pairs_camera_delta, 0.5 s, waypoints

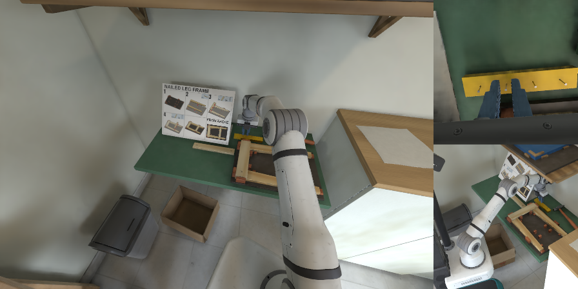R 171 -69 944, 3 60 80, 97 16 -15, 15. Base. Head 29 47. Camera 1508, 0 -68 -73

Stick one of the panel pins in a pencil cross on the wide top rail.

position x=+0 y=+2 z=+1 rotation rx=+0.0 ry=-0.4 rz=+0.3 grip=-15 | base forward=+0 left=+0 turn_left=+0.0 | head pan=+0.1 tilt=+0.0
